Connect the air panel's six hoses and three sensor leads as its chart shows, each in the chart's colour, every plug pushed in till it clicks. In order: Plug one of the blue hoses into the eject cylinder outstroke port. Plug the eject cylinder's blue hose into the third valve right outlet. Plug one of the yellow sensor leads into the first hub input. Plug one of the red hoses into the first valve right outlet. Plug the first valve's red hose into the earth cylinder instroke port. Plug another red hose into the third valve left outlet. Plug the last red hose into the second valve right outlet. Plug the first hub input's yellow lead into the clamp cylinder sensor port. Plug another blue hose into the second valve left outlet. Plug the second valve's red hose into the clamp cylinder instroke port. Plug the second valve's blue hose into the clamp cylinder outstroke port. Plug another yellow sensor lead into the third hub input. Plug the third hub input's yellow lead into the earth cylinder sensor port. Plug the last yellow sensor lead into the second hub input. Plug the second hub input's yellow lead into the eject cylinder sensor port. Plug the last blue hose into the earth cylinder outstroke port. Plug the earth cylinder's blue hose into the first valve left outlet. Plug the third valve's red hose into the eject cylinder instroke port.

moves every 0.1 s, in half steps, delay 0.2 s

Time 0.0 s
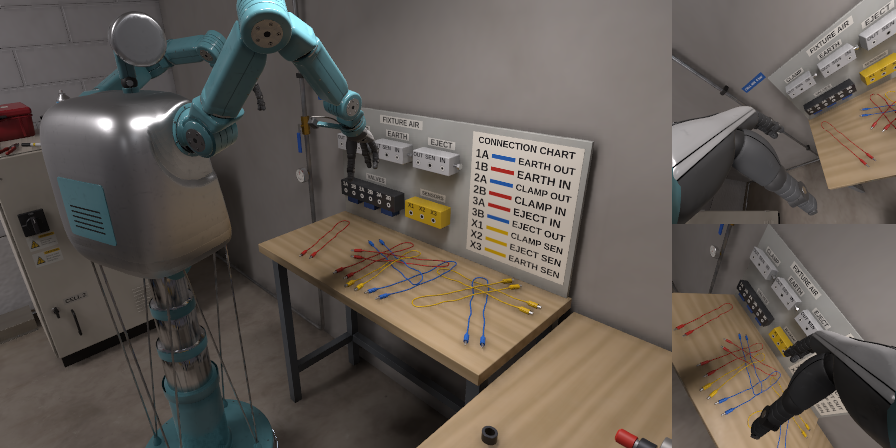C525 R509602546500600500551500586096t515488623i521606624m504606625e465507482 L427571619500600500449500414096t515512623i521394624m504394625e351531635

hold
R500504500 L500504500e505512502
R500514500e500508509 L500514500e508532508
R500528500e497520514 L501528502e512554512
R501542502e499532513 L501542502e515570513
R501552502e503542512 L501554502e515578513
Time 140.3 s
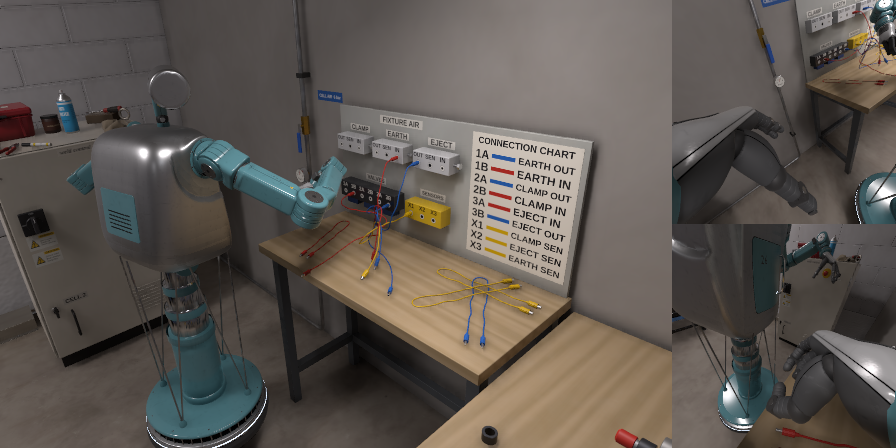C525 R449666618469582452416500554011t517528606i518566608m506544574e472633562 L321646716521591464413500450096t515512623i521394624m504394625e248637676

R522558530500486500500e506508550
R532564534500492500500e505506552
R537570534500496500500e501508552
R534570529502498499500
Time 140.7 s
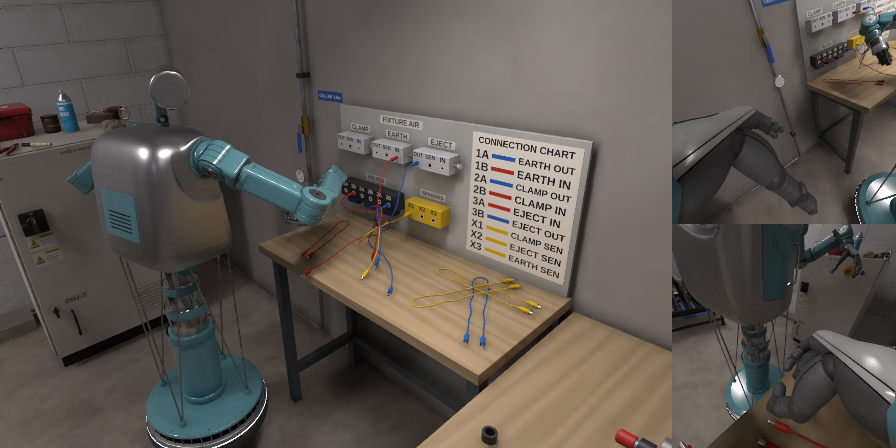C525 R453678623474581448410500544011t517528606i518566608m506544574e473636572 L321646716521591464413500450096t515512623i521394624m504394625e248637676

R527566521
R515556513
R508544508
R502532504
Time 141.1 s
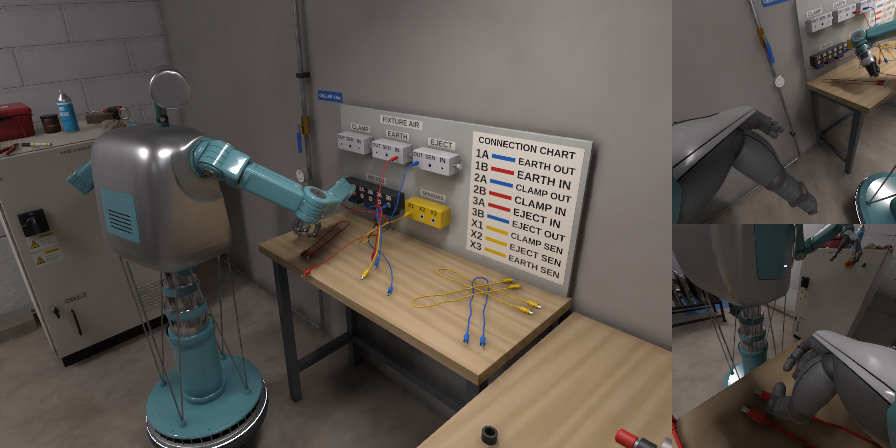C525 R459691628474582448410499544011t517528606i518566608m506544574e471639581 L321646716521591464413500450096t515512623i521394624m504394625e248637676

R500520500
hold
R500502500
hold
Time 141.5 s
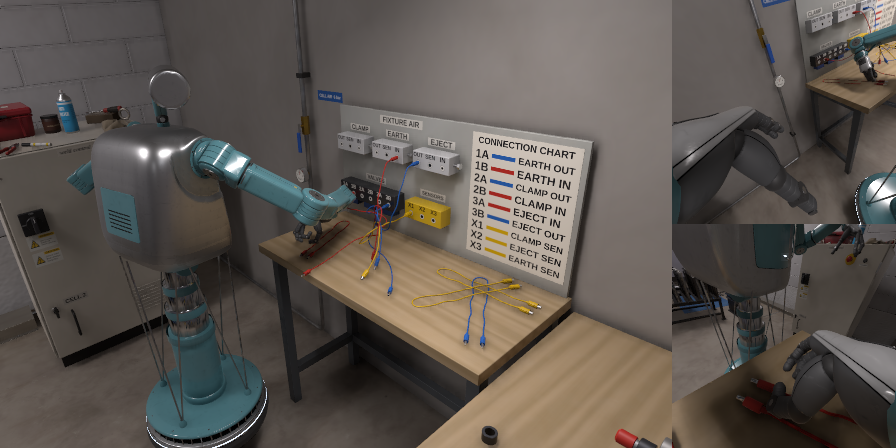C525 R459696629474582449410499544011t517528606i518566608m506544574e470641582 L321646716521591464413500450096t515512623i521394624m504394625e248637676

hold
R502510499500502500500
R503520497499504498500
R501528497499504498500
R499532498500504500500
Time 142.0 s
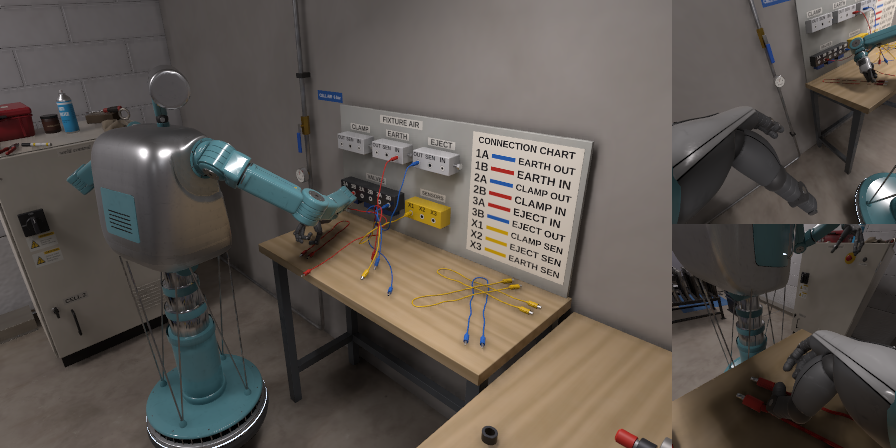C525 R459698628474582449411500545011t517528606i518566608m506544574e469642583 L321646716521591464413500450096t515512623i521394624m504394625e248637676

R498530496
R496524491
R493514484
R489506479
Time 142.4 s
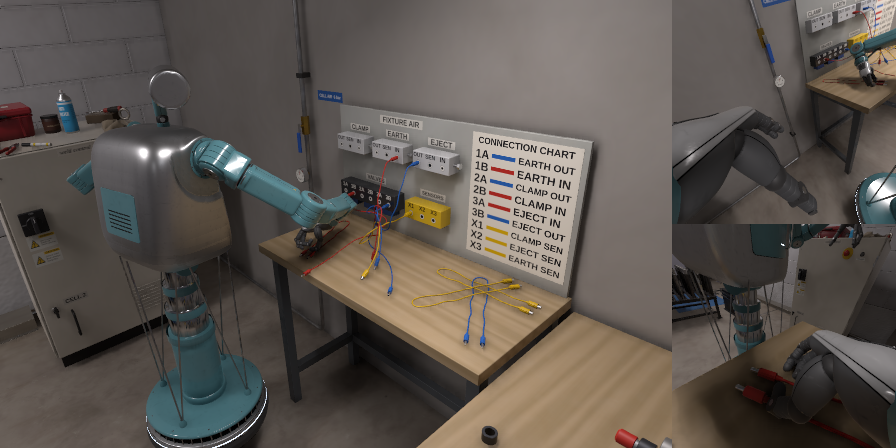C525 R459704627473582449411500546011t517528606i518566608m506544574e468644583 L321646716521591464413500450096t515512623i521394624m504394625e248637676

R489504479
R492506482
Ri499500500
hold
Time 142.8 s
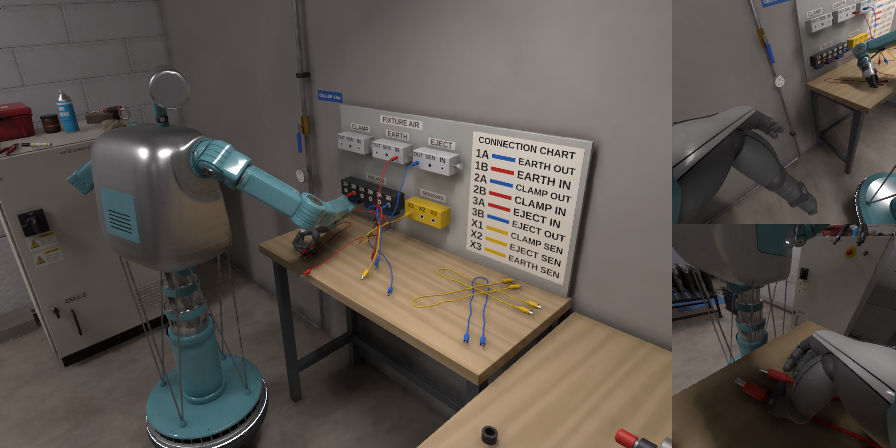C525 R457704624474582449411500546011t518529606i518565607m506544574e468643579 L321646716521591464413500450096t515512623i521394624m504394625e248637676

Rt500499501
Ri499501501
hold
Rt499499501
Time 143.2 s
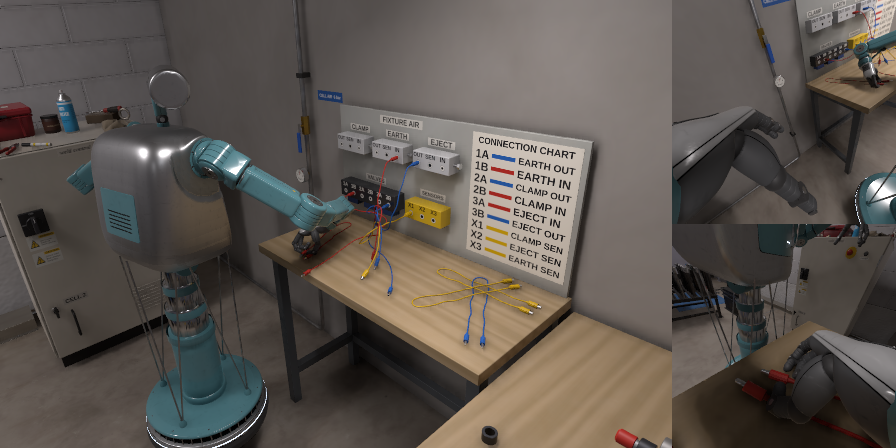C525 R457704624474582449411500546011t518529606i518565607m506544574e468644578 L321646716521591464413500450096t515512623i521394624m504394625e248637676

hold
hold
hold
hold
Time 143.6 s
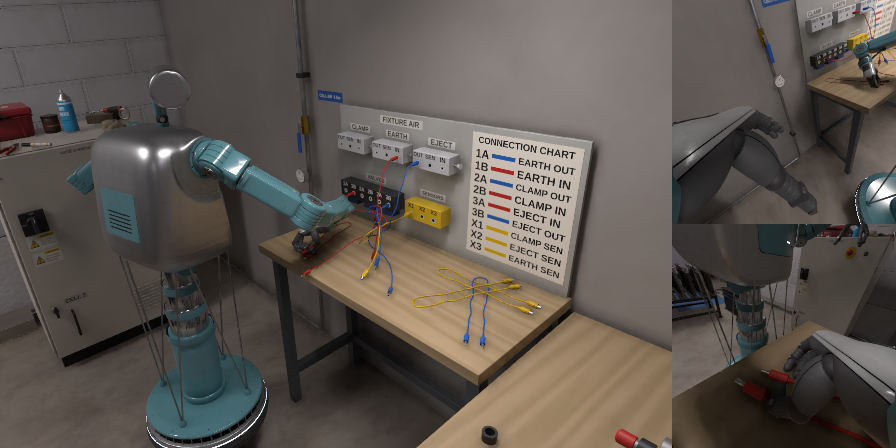C525 R457704624474582449411500546011t518529606i517565607m506544574e468644578 L321646716521591464413500450096t515512623i521394624m504394625e248637676

Rt500504501i501496501
Rt500504500
Rt500504500i501495500
Rt499503500i500495500
Rt499503500i500495500
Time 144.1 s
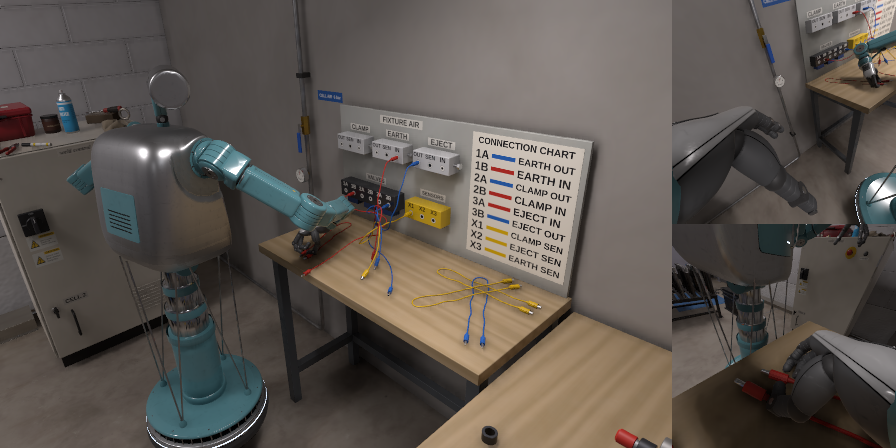C525 R457704624474582449411500546007t518531606i518562608m506544574e468643578 L321646716521591464413500450096t515512623i521394624m504394625e248637676

Ri500495500
Rt499503500i500495500
Rt499501499i500498499
Rt500505497i501495497m500500498
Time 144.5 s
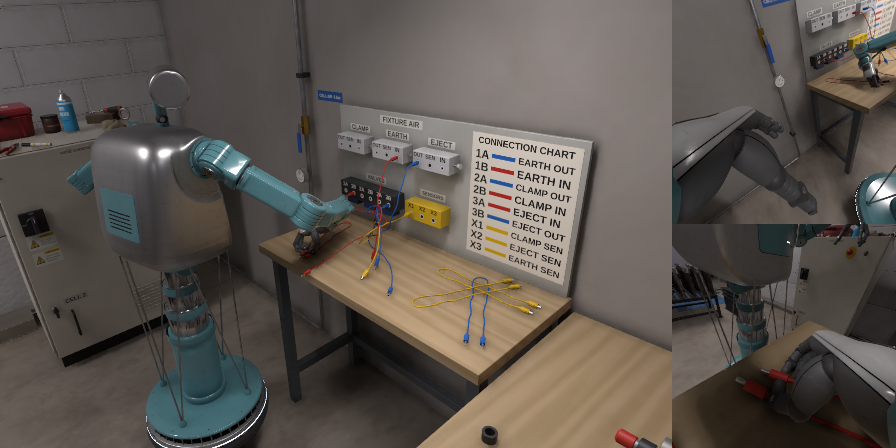C525 R457704624474582449411500546003t518533607i518558608m506544574e468643578 L321646716521591464413500450096t515512623i521394624m504394625e248637676

Rt500509496i501492496m500500497
Rm500500497
R499504498i501492497m500500497
Rm500500497
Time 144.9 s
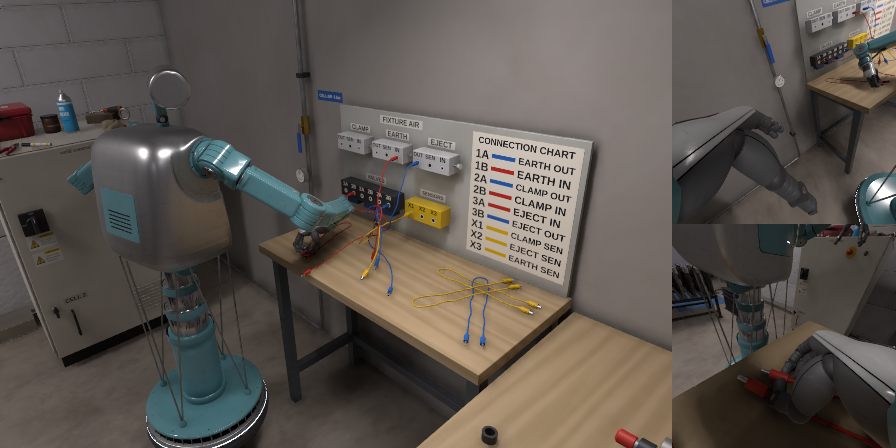C525 R457704624473582449411500546001t518534606i519556607m506544572e468644578 L321646716521591464413500450096t515512623i521394624m504394625e248637676

Rt500509496m500500497
Rm500500497
Ri502491496m500500497
Rt500510495i502490495m500500497
Rm500500497e490512498
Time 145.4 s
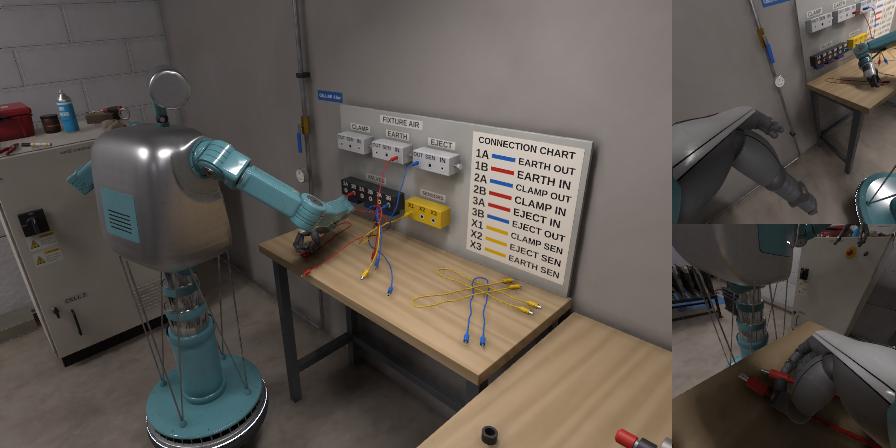C525 R457704624473582449411500546001t518534606i519556607m506544567e468644578 L321646716521591464413500450096t515512623i521394624m504394625e248637676

Re486520497
R499500498
R500496500m500501499
R501486502496500502500
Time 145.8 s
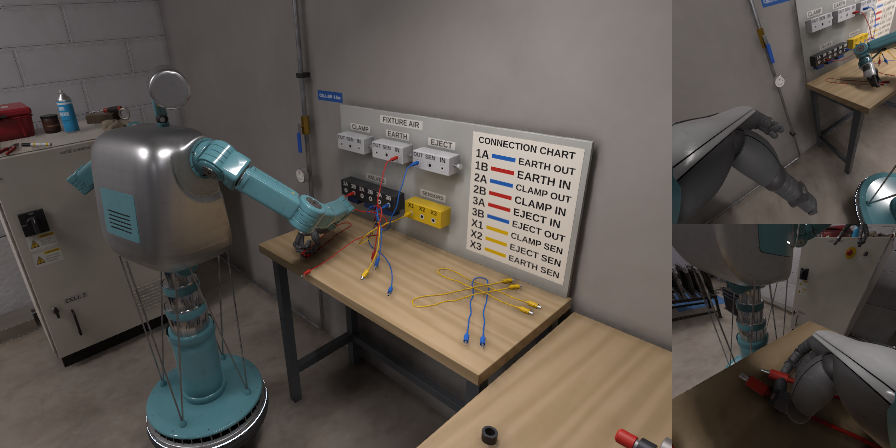C525 R457704624473582449411500546001t518534606i519556607m506544564e467646578 L321646716521591464413500450096t515512623i521394624m504394625e248637676

R503478507495500502500t500508496i501492496m500501499
R507470512489500505500t500505498i501495498
R508464514485502506500
R508462514484506509500
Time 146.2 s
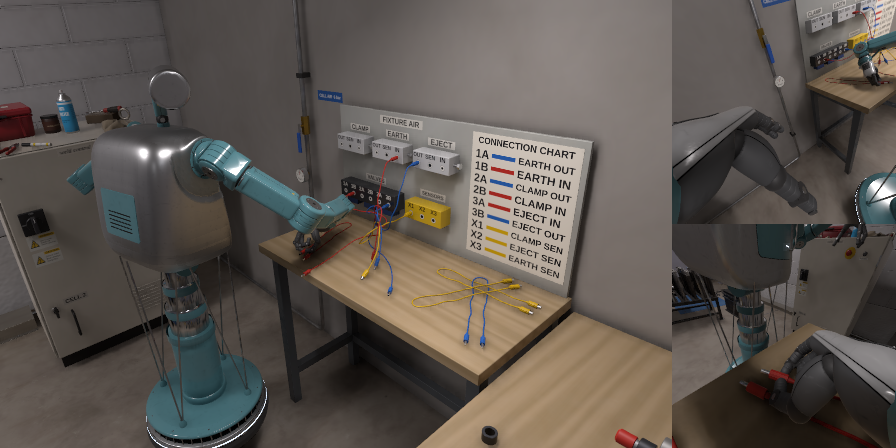C525 R457701624472580447411500546001t518534606i519556608m506545563e467645580 L321646716521591464413500450096t515512623i521394624m504394625e248637676

R507462512484510509500
R504466505486518508500
R500472496490524507500
R498480486495530502500
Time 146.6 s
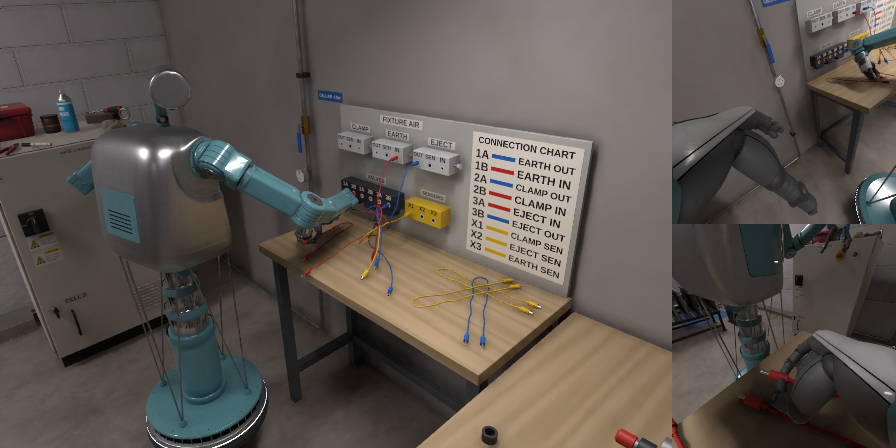C525 R458693627465572440414500551002t518534606i519556608m506545563e468644584 L321646716521591464413500450096t515512623i521394624m504394625e248637676

R499484483498536501500
R504484483502538499500
R510484487501538497500
R519484494501540497500
